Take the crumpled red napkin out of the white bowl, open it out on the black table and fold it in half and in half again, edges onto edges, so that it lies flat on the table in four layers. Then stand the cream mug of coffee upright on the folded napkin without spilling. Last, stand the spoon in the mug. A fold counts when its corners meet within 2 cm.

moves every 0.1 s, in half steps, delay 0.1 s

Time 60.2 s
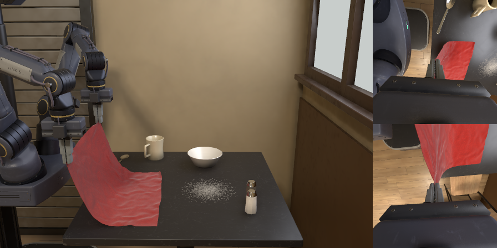C517 R413605493500600500600500497002e342523516 L416602585500600500600500497002e383524654

R497492502 L497492499
hold
hold
hold
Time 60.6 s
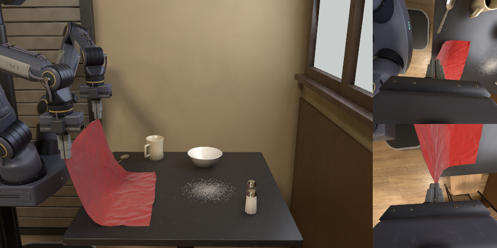C517 R413602493500600500600500497002e341523516 L416599585500600500600500497002e382524654

hold
R501502502 L499502503
R509516504500498500500 L506518506
R521532508 L514538510500498500500
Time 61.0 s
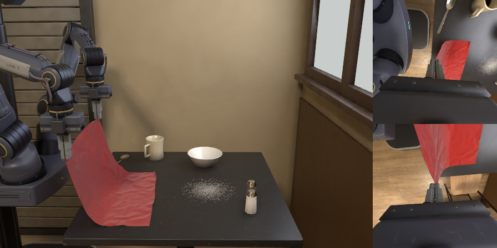C517 R413603493500600500600500497002e341523516 L416599585500600500600500497002e382524654

R536552513500496500500 L526562515500496500500
R552568515499496498500 L539578518
R565572514500496496500 L553580517501498497500
R577570511500498493500 L567580513500498493500
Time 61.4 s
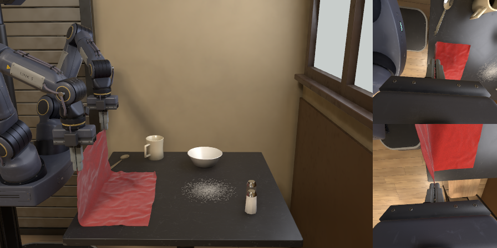C517 R422614496500600500600500499002e350524513 L422613588500600500600500498002e387526653

R583562505500500488500 L577568506500498488500
R588558502499500487500 L588562504499498487500
R587556500500500488500 L588558502500500488500
R585558501498500489500 L587560500499500491500
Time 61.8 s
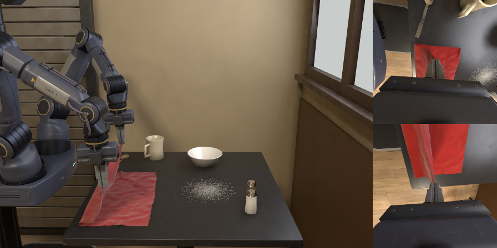C517 R439628496507600500600493500002e367527508 L439627589507600500600493500002e397531648

R583564500 L585564501500500493500
R581564502500500496500 L581566502
R574564501 L575566500
R564560500 L565562502
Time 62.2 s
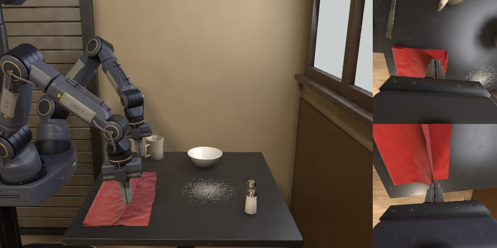C517 R457641496510599500599490500002e385536505 L456641589510600501600490500002e409539643

R548558501 L550558502
R533552501 L534552502
R519544500 L522544501
R513534502500500500518 L513536502499500498518
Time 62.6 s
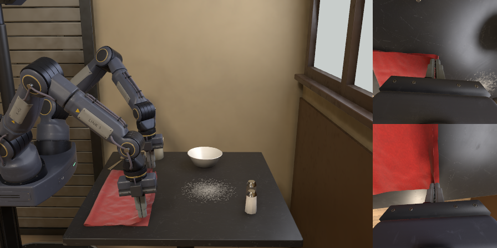C517 R466653496510599500599490500002e398545504 L466653589510599500599490500002e418549639

R506520501 L506522501
R501506502
L498498501
hold
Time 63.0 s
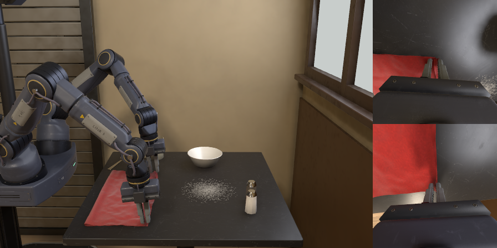C517 R468657496510599500599490500014e401548503 L468657589511599500599489500020e421552638

hold
R501494502 L501496502
R513484502 L512484500
R521468503499500498520 L521470499500500500520
R508448509500504500500 L515448493500504500500
